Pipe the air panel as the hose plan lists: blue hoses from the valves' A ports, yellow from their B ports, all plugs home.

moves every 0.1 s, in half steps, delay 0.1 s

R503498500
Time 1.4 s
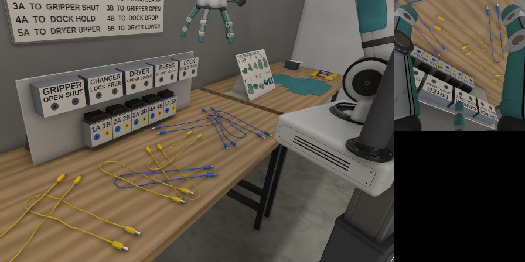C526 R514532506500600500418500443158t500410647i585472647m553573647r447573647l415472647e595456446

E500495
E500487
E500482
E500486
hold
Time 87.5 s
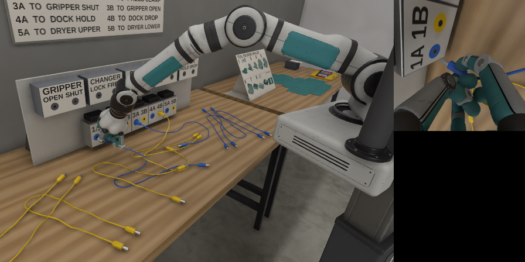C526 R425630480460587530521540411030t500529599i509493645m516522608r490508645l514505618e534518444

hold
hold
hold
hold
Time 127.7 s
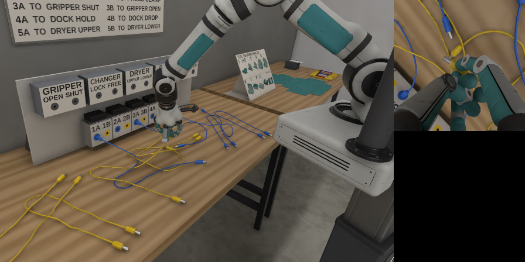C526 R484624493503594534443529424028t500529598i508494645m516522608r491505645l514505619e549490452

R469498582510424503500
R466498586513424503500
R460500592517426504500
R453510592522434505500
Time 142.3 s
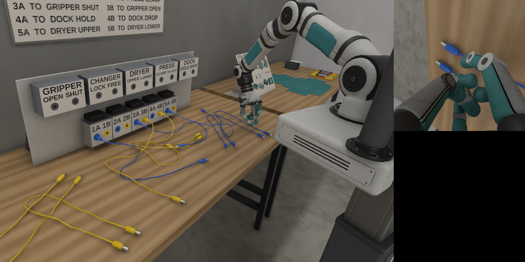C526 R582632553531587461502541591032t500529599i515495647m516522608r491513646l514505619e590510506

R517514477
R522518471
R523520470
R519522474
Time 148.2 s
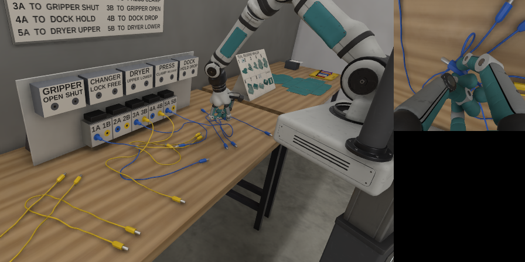C526 R541623540529593521406532491030t500529598i510493645m516522608r490507645l514505619e569487479

R427500490500426500500
R428498491501426498500
R427498490501428498500
R424498490503428497500
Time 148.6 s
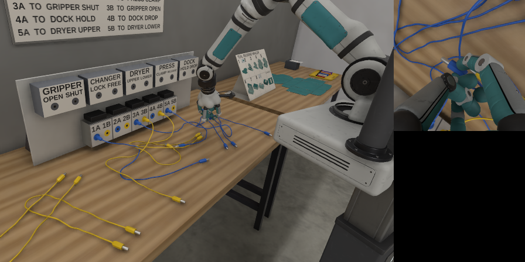C526 R523623538515593534426533442030t500529599i510493645m516522608r490507645l514505619e564487474

R421500491505426497500
R418498491507426498500
R414496490508426497500
R408498490511428496500
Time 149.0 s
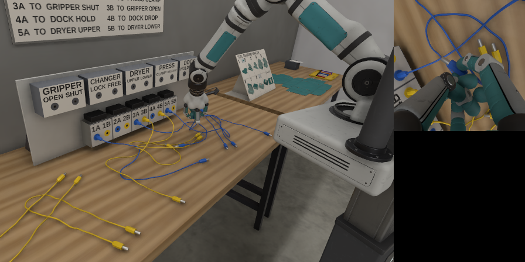C526 R504623536497591542470539413029t500529599i510493645m516522608r490507645l514505619e560489471

R404500492513430498500
R400502494514434499500
R401512505516440500500
R409520517514452502500
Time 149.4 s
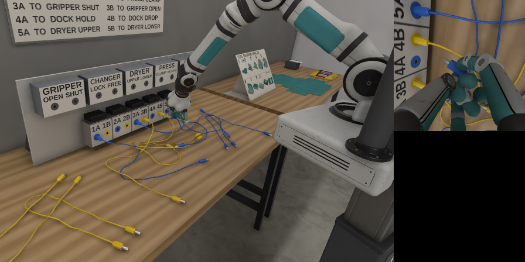C526 R481625535477587544516548414030t500529599i510493645m516522608r490507645l514505619e554496470

R434524522509472502500
R459522523
R481512516
hold
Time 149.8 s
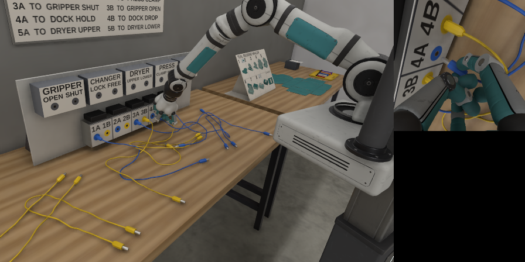C526 R469630540471585544527551418029t500529599i510493645m516522608r490507645l514505618e550506472

hold
hold
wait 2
R504498501
hold
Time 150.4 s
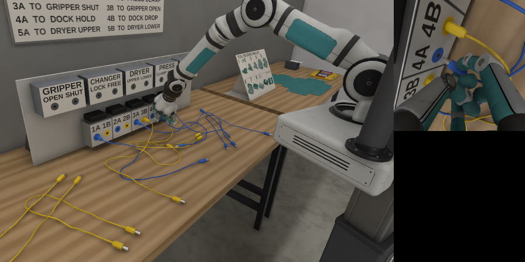C526 R470630540471585544526552418030t500529599i510493645m516522608r490507645l514505619e550506472

hold
hold
R500498503498496496500
R498498506495494493500
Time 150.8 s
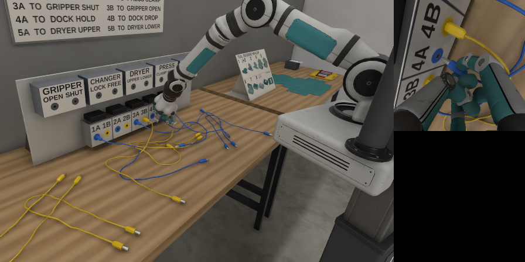C526 R470630540471585544528551419029t500529599i510493645m516522608r490507645l514505619e550506473

R498498506495494493500
R497498503495494496500
R499498502495494496500
R499498502
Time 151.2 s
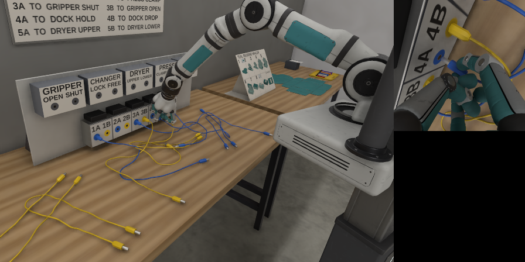C526 R469630541473588539534546418030t500529599i510493645m516522608r490507645l514505619e550508474

R496498505498498499500
R492496506
R496498505
hold
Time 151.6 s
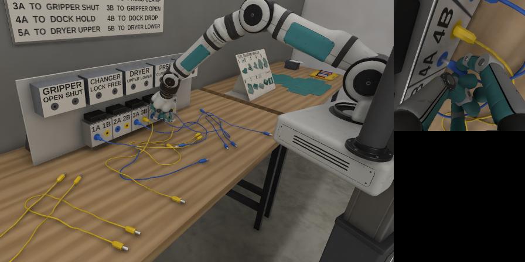C526 R467630542474589538535546418029t500528599i510493645m516522608r490507645l514505618e549510474

hold
hold
Ri482509487r515487487
hold
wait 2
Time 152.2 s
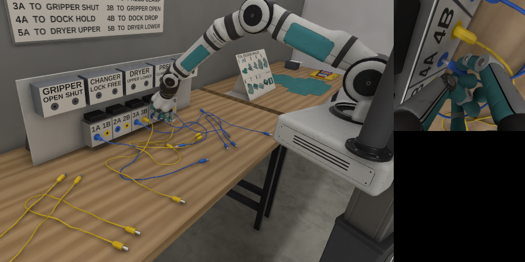C526 R467630542474589538535546418029t500529599i510493645m516522608r490506645l514505618e549510474

hold
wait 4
R500496500500506500500
R499496502500510500500
R491496508500512500500
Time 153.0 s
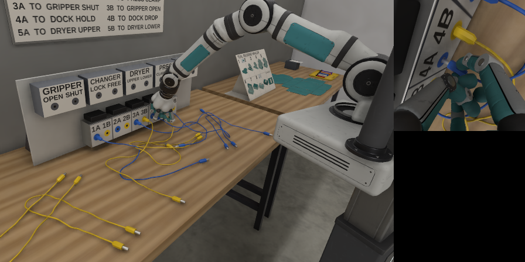C526 R467630542475589539533546417029t500529599i510493645m516522608r490506645l514505619e549510474

R484494513500512500500
R485494511500508500500
R492496506
R495496506
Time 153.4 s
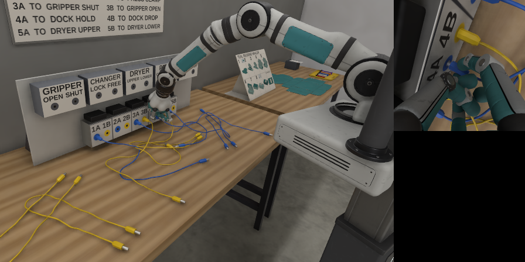C526 R465630543478589540527545415030t500528599i511495645m516522608r492509646l514505618e548514474

R498498506
R502498501
R507500498
R507500498
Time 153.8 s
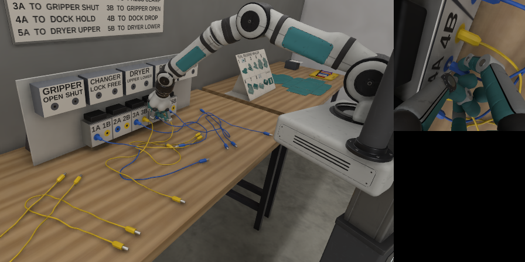C526 R465630543478589540527545415030t500529598i510495645m516522608r491509646l514505619e548513474

hold
hold
Ri499502497r502499497
Ri509497500r494508500
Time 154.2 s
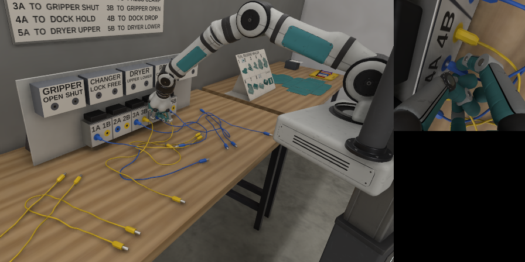C526 R465630543478589540527545415030t500529599i510493644m516522608r490508645l514505618e548513474

Ri509497500
Ri509497500r494508500
Ri508499501r498506501
Ri503501502r501502501
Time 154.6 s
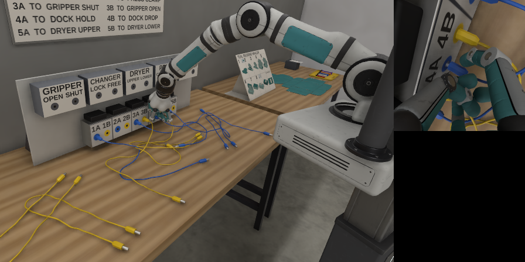C526 R465630543478589540527545415037t500529598i519490644m516522608r484516645l514505619e548513474

Ri500503502r503500502
Rr503499501
Ri498502501
hold
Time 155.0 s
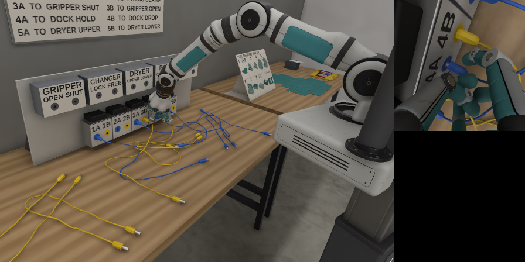C526 R465630543478589540527545415035t500529599i520493646m516522608r487517646l514505618e548513474

hold
R512498495505500504500
R520500488508496509500
R521500484508496509500
R519500487506496508500
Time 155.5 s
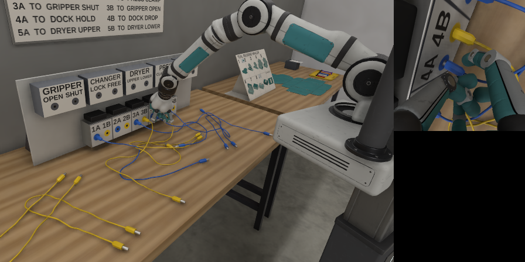C526 R468631542474586543526549417035t500529598i519493647m516522608r487517646l514505619e549508473

R512500492
R505498497
hold
hold
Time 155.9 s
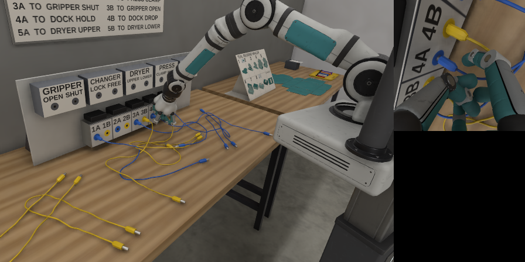C526 R469631541471585545526552419035t500529599i519493647m516522608r487517646l514505618e550507473

R504498498i491504500r506492500
Ri486505495r508489497
Ri485505494r509488495
Ri485505492r510487492
hold
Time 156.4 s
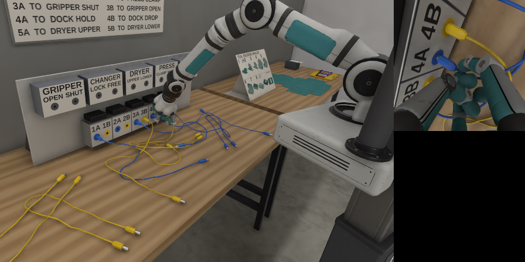C526 R469631540471585545526552419028t500529598i508497644m516522608r494507644l514505619e550507473

hold
hold
Ri491504494
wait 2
R496496505
R492494509
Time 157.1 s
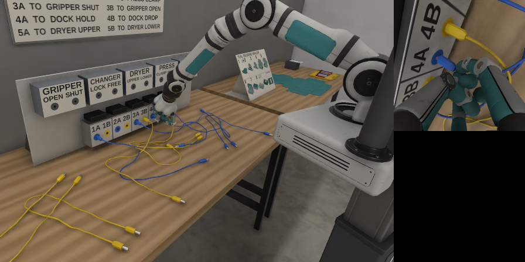C526 R469631540471585544526552419027t500529599i507497644m516522608r494506645l514505618e550507473

R487492512
R484492513r508488491
R480492514i483502490r509483487
R478492513i480500488
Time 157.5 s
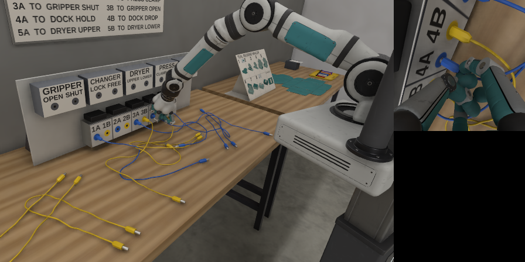C526 R467630542472585544527551418029t500529599i511502645m516522608r498511645l514505619e549509473

R480490514
R485490514
Rr507481487
R488492514
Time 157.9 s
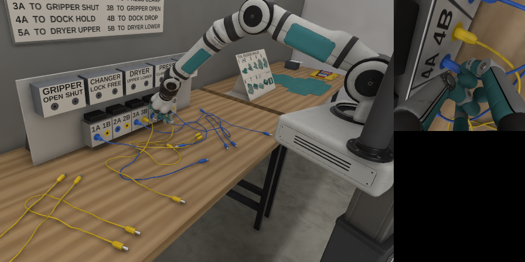C526 R466630543472585544527551418029t500528599i510502645m516522608r499511645l514505618e549511473

hold
R488494511
R496496505
R506496500
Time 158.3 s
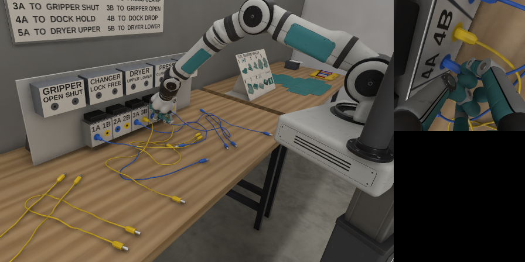C526 R467630542472585544527551418028t500529598i509501644m516522608r497510645l514505619e549510473

R508496497
R510496495
hold
hold
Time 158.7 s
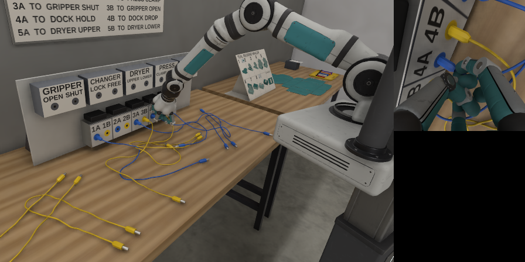C526 R468631541471585544526551418027t500529599i505496644m516522608r494505644l514505618e549508473

hold
Ri501501500r502501500
Ri510499503r497508503
hold
R503496500
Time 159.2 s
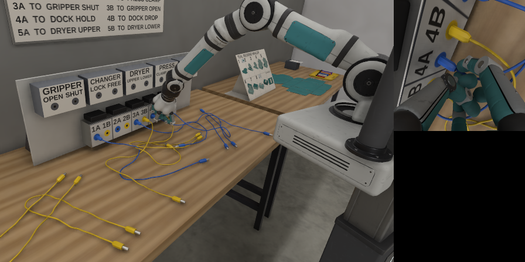C526 R468630542471585545526552419030t500529598i512496646m516522608r492510646l514505619e549508473

hold
hold
hold
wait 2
R519484487
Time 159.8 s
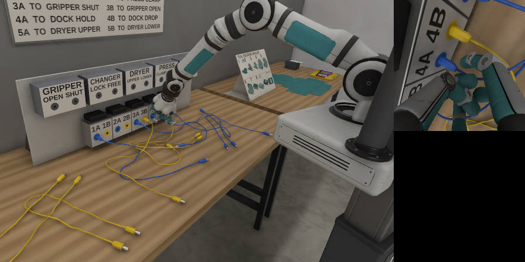C526 R468631542471585545526552419032t500529599i515495647m516522608r491513647l514505619e549508473

R536470473500502500500
R554462462496516502500
R567466455490534502500
R569474456488550505500
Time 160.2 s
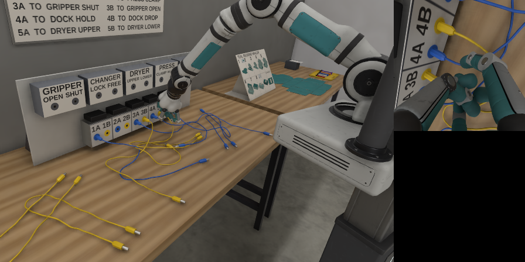C526 R481623533477586545510548413032t500529599i515495647m516522608r491513647l514505619e554495469

R564484460486564507500
R560492464489570507500
R556498466492570506500
R553500469495570506500
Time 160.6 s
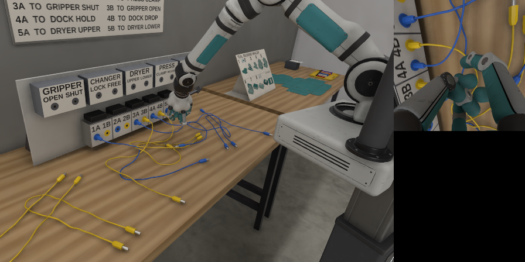C526 R492622526493588546469542415032t500528599i515495647m516522608r491513647l514505618e555489464

R553500472498572506500
R556504469500572506500
R556510466503570505500
R549520471507568504500
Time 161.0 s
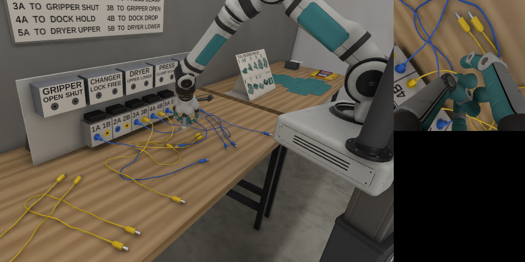C526 R504623519513588545427539444032t500529598i515495647m516522608r491513647l514505619e554489461

R538532480509562502500
R523540488506542500500
R512538495503522500500
R505522497
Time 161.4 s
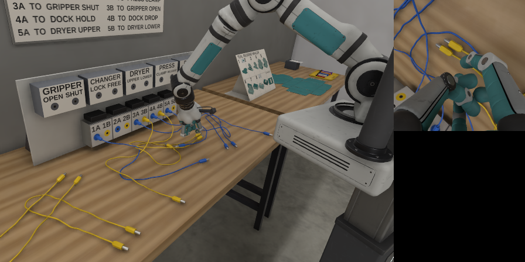C526 R510631516527587542413541473032t500529599i515495647m516522608r491513647l514505618e549496462

R503504500500502500500
R503498500
hold
R503500503
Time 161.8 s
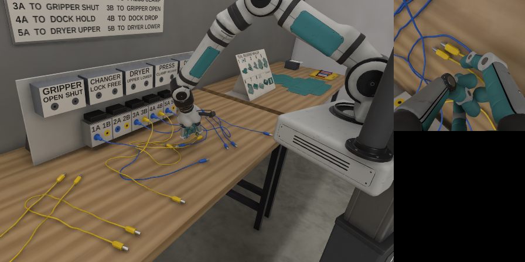C526 R510632516528586542413541474032t500529598i515495647m516522608r491513647l514505619e549497462

R511506512
R520512525
R524518531500502500500
R524522531
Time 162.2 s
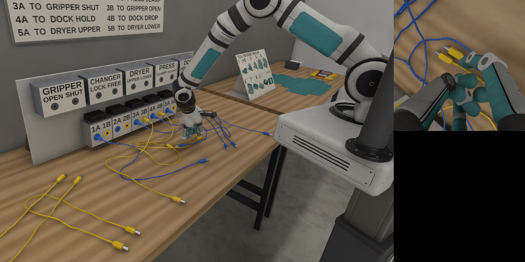C526 R514636522529587541412541475032t500529599i515495647m516522608r491513647l514505618e550499466

R517522523502502501500
R511520515
R508520507
R506518502
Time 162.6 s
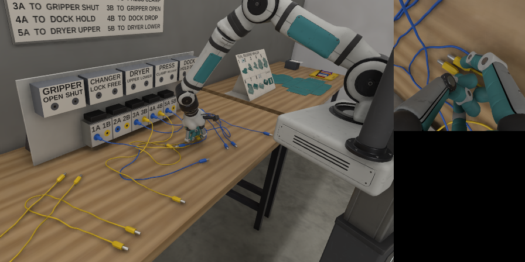C526 R516640525528586542412541476032t500529598i515495647m516522608r491513647l514505619e549503469

R504510501
hold
hold
hold
